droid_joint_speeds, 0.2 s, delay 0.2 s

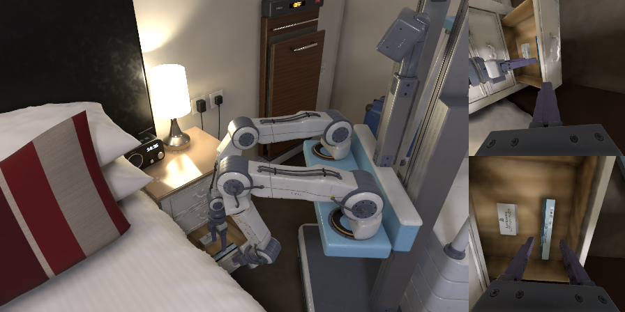R joints -16 79 86 -1 15 -27, 701 -64 92, 0 0 -100, -70 72 0, 54. L joints 0 75 131 -31 -60 69, 621 75 171, 45 -45 -77, -54 55 -64, 0. Torso joints 386. Camera 551 867 1155, 7 -83 -55, -100 -7 -2

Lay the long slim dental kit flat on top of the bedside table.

[0.01, 0.30, -0.31, 0.06, 0.02, -0.07, 0.33, 0.00, 0.00, 0.00, 0.00, 0.00, 0.00, 1.00, 0.000]
